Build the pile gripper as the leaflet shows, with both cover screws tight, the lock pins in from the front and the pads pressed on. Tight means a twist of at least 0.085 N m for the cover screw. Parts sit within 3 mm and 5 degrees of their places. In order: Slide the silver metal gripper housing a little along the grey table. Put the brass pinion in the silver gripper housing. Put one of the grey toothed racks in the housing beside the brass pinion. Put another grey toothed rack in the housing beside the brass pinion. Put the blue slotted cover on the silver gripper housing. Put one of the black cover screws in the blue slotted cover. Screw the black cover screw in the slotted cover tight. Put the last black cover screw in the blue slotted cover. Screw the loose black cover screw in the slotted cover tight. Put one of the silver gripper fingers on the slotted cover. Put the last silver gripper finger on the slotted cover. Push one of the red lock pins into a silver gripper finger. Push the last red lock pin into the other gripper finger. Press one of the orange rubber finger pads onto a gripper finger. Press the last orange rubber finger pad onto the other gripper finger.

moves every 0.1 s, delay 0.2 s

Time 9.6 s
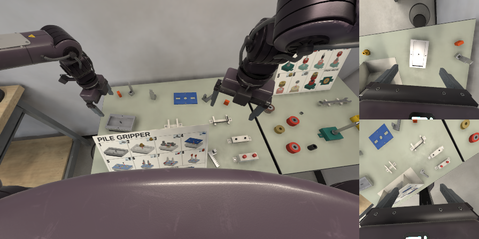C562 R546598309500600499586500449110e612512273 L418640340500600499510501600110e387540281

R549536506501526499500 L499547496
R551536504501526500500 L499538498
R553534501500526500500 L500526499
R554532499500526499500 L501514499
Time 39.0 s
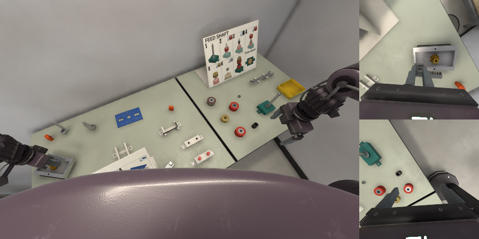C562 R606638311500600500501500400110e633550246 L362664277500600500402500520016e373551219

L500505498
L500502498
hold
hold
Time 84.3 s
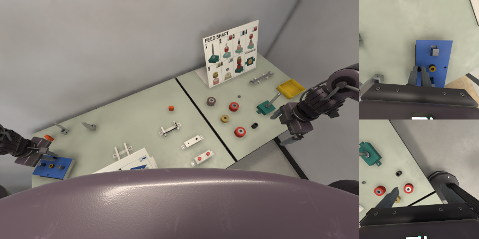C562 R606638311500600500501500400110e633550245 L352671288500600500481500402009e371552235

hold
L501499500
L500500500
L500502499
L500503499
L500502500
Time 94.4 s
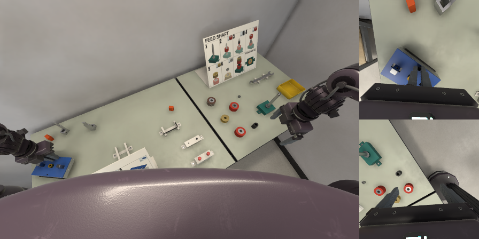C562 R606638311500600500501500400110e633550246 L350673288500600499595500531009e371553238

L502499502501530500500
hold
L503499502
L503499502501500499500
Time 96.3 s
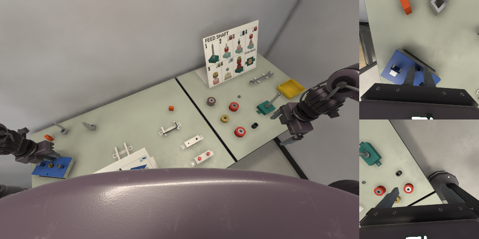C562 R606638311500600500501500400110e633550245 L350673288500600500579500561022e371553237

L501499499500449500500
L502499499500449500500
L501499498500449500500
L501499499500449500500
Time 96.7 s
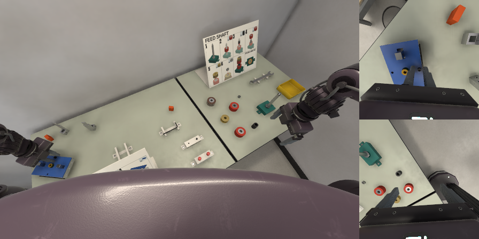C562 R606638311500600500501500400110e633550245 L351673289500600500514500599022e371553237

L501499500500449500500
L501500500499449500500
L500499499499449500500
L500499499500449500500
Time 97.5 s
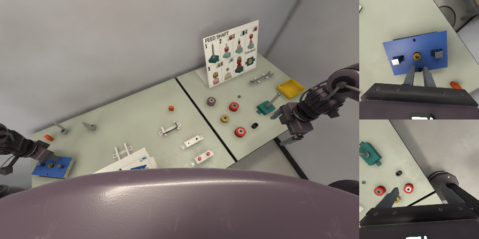C562 R606638311500600500501500400110e633550245 L351673289500600500401500515022e371553237

L501499500500449500500
L501499500500449500500
L500499499500449500500
L500499499500449500500
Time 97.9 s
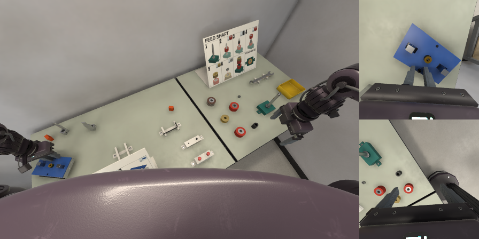C562 R606638311500600500501500400110e633550245 L351673289500600500419500442022e371553237

L500499499500453500478
L501499499500470500500
L501499499500489500500
hold
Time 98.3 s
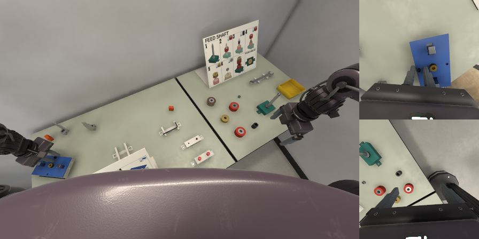C562 R606638311500600500501500400110e633550245 L350673289500600500476500403022e371553237

hold
hold
L500499498500504500500
L501499498500522500500
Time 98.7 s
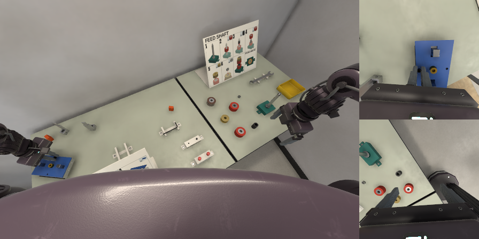C562 R606638311500600500501500400110e633550245 L351673289500600500480500402009e371553237

L501500498500541501500
L501500498500549500500
L501499498500551500500
L501499499500551500500
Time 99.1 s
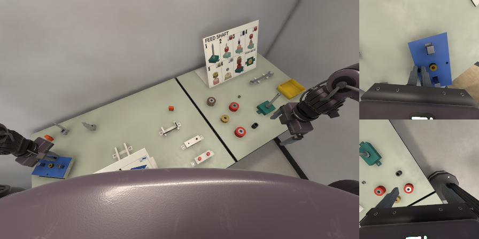C562 R606638311500600500501500400110e633550245 L351673288500600500435500424009e371553237

L501499499500551500500
L501499499500551500500
L501499499500551500500
L502499499500551500500
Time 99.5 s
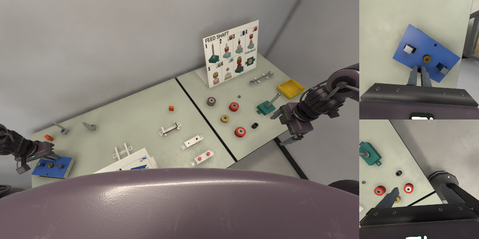C562 R606638311500600500501500400110e633550245 L350673288500600500402500482009e371552237

L502499499500551500500
L503499499500551500500
L503499499500551500500
L502499499500552500500
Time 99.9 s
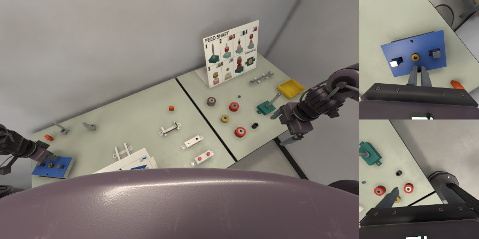C562 R606638311500600500501500400110e633550245 L350673288500600500417500556009e371552237

L501499499500552499500
L501499498500551500500
L502499498500550500500
L502499498500551500500
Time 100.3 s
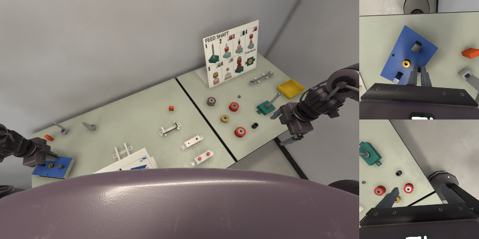C562 R606638311500600500501500400110e633550245 L350673289500600500481500598009e371552237

L502499498500551500500
L502499498500551500500
L501499497500551500500
L501499497499551500500
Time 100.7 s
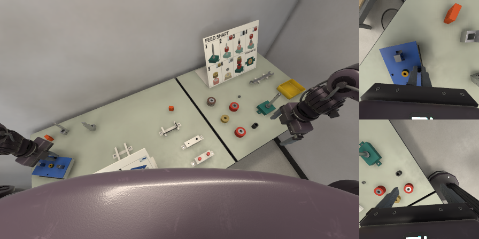C562 R606638311500600500501500400110e633550245 L350673289500600501563500578009e371552237

L501499497499551500500
L500499497500551500500
L500499497500547500500
L500499497500529500500
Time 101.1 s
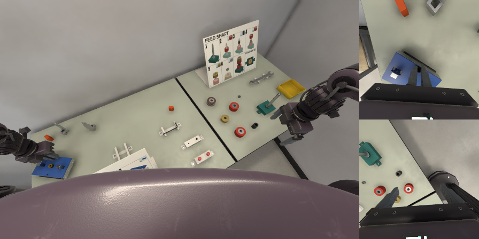C562 R606638311500600500501500400110e633550245 L351673289500600500598500521009e371552237

L499499497499510500500
hold
hold
L499499496500500501514
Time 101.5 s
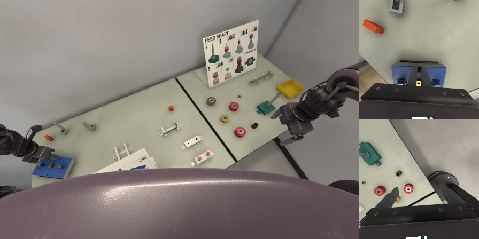C562 R606638311500600500501500400110e633550245 L351673289501600500599499485009e371553237

L500499496500500501513
hold
hold
hold
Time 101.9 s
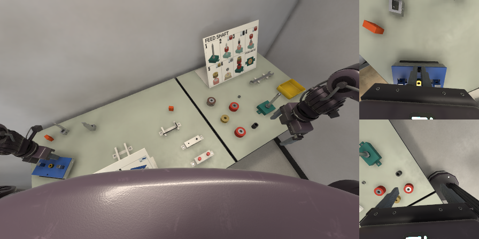C562 R606638311500600500501500400110e633550245 L351673289500600501599500485010e371552237

L500499499500496500500
L500499500500478500500
L500499500500459500500
L500499500500450500500
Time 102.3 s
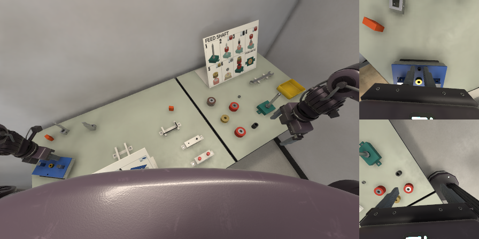C562 R606638311500600500501500400110e633550245 L351673288500600500600500492022e371552238

L501499499500449500500
L501499499500449500500
L500499499500449500500
L500499499500449500500
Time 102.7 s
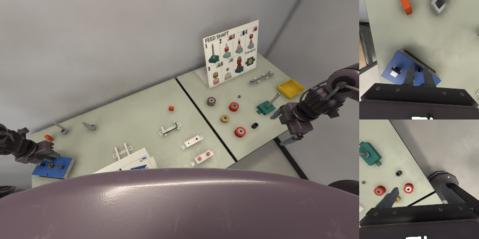C562 R606638311500600500501500400110e633550245 L351673289500600500579500561022e371552237

L500500499500449500500
L501499499500449500500
L501499499500449500500
L500499499500449500500
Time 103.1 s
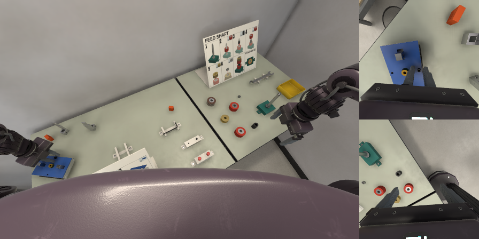C562 R606638311500600500501500400110e633550245 L350673289500600500514500599022e371553237

L500499499500449500500
L501499499500449500500
L501499499500449500500
L501499499500449500500
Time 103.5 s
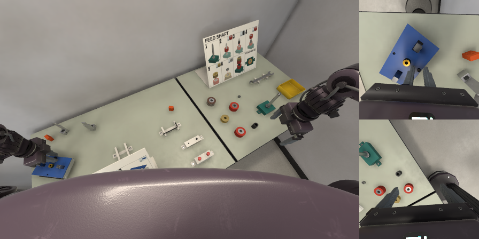C562 R606638311500600500501500400110e633550245 L350673289500600500440500580022e371552237

L501498499500449500500
L501499499500449500500
L500500499500449500500
L501500499500449500500
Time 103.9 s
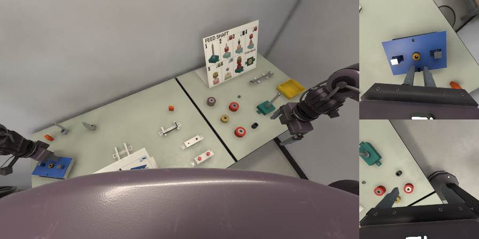C562 R606638311500600500501500400110e633550245 L351673288500600500401500516022e371552237

L501499499500449500500
L501498499500449500500
L500499499500449500500
L500499499500449500500
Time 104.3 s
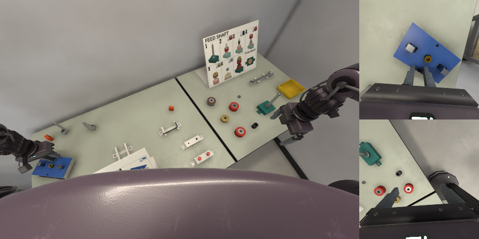C562 R606638311500600500501500400110e633550245 L351673288500600500419500442022e371552237

L501500499500452500478
L501500499500470500500
hold
L500499499500498500500
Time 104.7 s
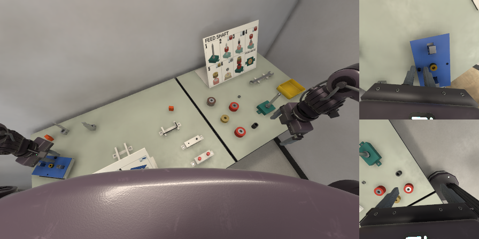C562 R606638311500600500501500400110e633550245 L351673289500600500477500403022e371553238

hold
hold
L500499499501504500500
L500499499501522500500
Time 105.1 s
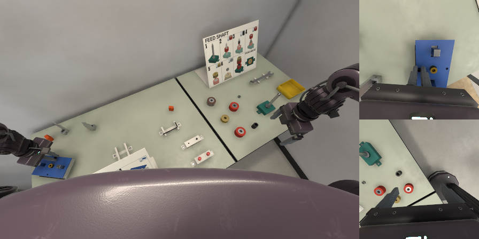C562 R606638311500600500501500400110e633550245 L351673288500600499481499402009e371553238

L500499499500541500500
L500499499500550500500
L500499499500551500500
L500499499500551500500
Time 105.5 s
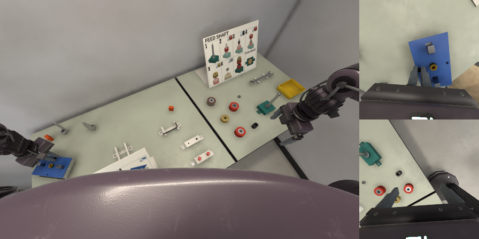C562 R606638311500600500501500400110e633550245 L351673289500600500442500418009e371553238

L500499499500551500500
L500499499500551500500
L501499499500551500500
L501499499501551500500
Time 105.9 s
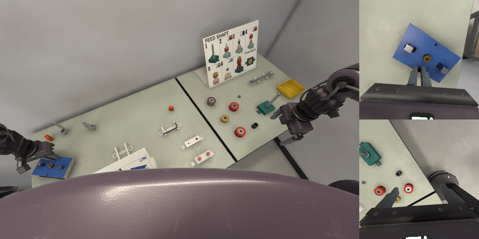C562 R606638311500600500501500400110e633550245 L351673288500600500402500482009e371553238

L501499499501551500500
L501499499500551500500
L500498499500551500500
L500498499500551500500
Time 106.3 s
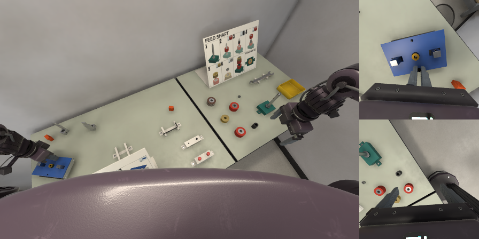C562 R606638311500600500501500400110e633550245 L351673289500600500417500556009e371553238

L500498499500551500500
L500498499501551500500
L500498500501551500500
L501498500501551501500
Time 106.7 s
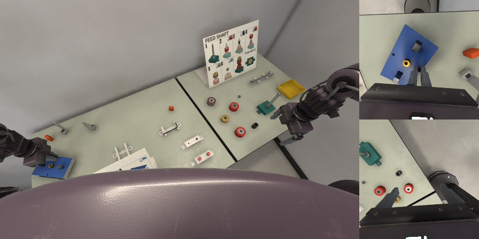C562 R606638311500600500501500400110e633550245 L351674288501600500480501598009e371553237

L501498500501551501500
L501498500500551500500
L501498499500551500500
L500498499500551500500
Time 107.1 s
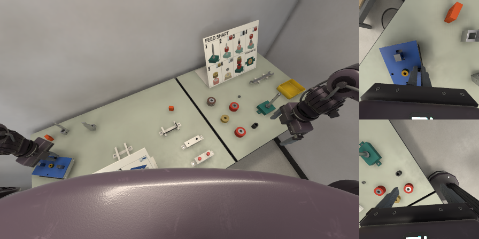C562 R606638311500600500501500400110e633550245 L351674289500600500555500584009e371553238

L500498499500551500500
L500498499501551500500
L501498499501547500500
L501498499500529500500
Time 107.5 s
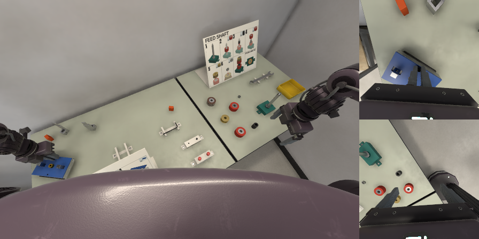C562 R606638311500600500501500400110e633550245 L351674289500600500598500521009e371552237

L501498499500511500500
hold
hold
hold
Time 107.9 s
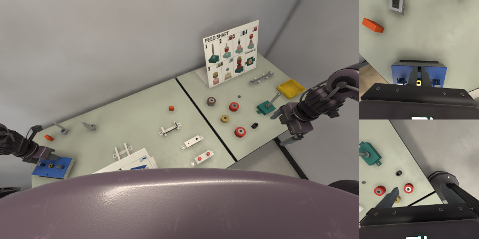C562 R606638311500600500501500400110e633550245 L351674289500600500599500485009e371552238

hold
L501497499
hold
hold
L501497499500500500515
L501497499500500500513
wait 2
L501498498
